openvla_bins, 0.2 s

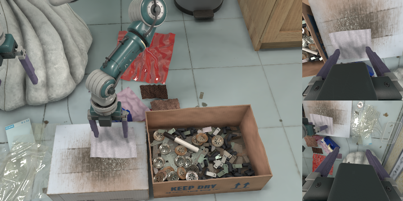R -337 -51 740, 1 55 84, -100 5 -3, 80. L -122 101 908, 0 62 79, -100 -1 1, 78. Camera 986, -1 -55 -84

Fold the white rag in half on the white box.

128 128 128 128 128 128 255 128 135 139 128 128 128 247
